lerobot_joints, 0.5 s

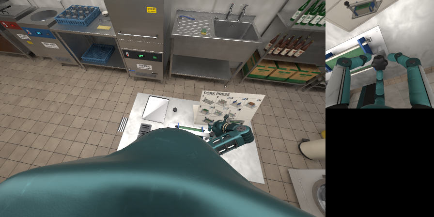R joints 57 18 95 43 -109 102, 349 -287 143, 0 0 -100, -80 -60 0, 46, tips 0 -32 153, 27 15 153, -27 16 153. Torso joints 838. Base. Camera 94 11 865, 47 8 -88, 17 -99 0
{"j1.pos": 57.3, "j2.pos": 17.5, "j3.pos": 94.7, "j4.pos": 43.0, "j5.pos": -109.2, "j6.pos": 101.9, "grip.pos": 31, "thumb_x.pos": 0.0, "thumb_y.pos": -31.6, "thumb_z.pos": 152.5, "index_x.pos": 26.8, "index_y.pos": 15.5, "index_z.pos": 152.6, "middle_x.pos": -27.5, "middle_y.pos": 15.9, "middle_z.pos": 152.5, "t1.pos": 838.0, "forward.pos": 0.0, "left.pos": 0.0, "turn_left.pos": 0.0}

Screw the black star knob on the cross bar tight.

{"j1.pos": 57.3, "j2.pos": 17.4, "j3.pos": 94.9, "j4.pos": 42.9, "j5.pos": -108.8, "j6.pos": 102.5, "grip.pos": 15, "thumb_x.pos": 0.0, "thumb_y.pos": -23.2, "thumb_z.pos": 152.5, "index_x.pos": 18.8, "index_y.pos": 10.7, "index_z.pos": 152.7, "middle_x.pos": -22.4, "middle_y.pos": 13.1, "middle_z.pos": 152.3, "t1.pos": 838.0, "forward.pos": 0.0, "left.pos": 0.0, "turn_left.pos": 0.0}
